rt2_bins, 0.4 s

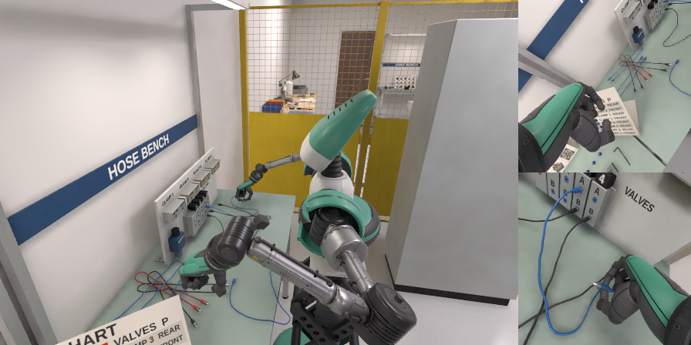R 465 -495 50, -4 20 -98, 98 17 0, 0, tips 17 35 106, 19 56 108, 6 44 67, -10 40 59, -21 40 54. L 290 482 380, 0 0 -100, -91 42 0, 10, tips 17 -29 107, 18 -65 108, 6 -44 74, -10 -40 66, -21 -39 60. Base. Camera 77 950 886, 18 -90 -40, -98 -20 -1

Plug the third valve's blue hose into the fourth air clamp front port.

0 128 128 131 129 128 128 255 128 128 128 128 128 128 128 128 125 127 129 127 128 129 126 128 128 128 128 128 128 229 128 128 128 128 128 128 128 128 128 128 128 128 128 128 128 128 128 128
